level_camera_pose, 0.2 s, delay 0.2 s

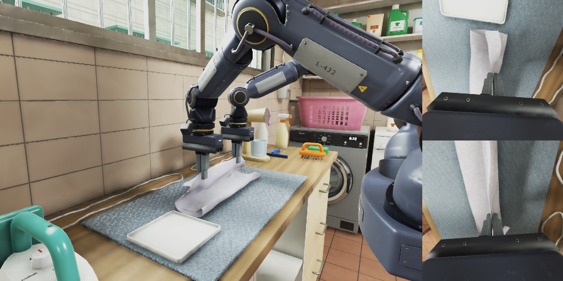R 94 224 901, 0 100 0, -85 0 52, 3. L -24 224 715, 0 100 1, -86 0 52, 2. Base. Camera 305, 0 17 99, 100 -1 0
R523556475500600500415500552003 L494556429500600501414500552002 B500500500

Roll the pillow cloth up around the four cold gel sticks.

R534561469500600500415500552002 L505561423500600501414500552001
